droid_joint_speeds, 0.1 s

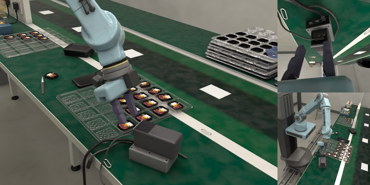R joints 7 39 -31 111 3 18 28, 501 -313 102, 12 -40 -91, 94 35 -3, 38. Torso joints 455. Camera 120 -815 484, 55 69 -47, 79 -62 2

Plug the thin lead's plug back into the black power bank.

[-0.16, -0.16, -0.13, 0.06, -0.09, 0.15, 0.01, 0.31, -0.001]
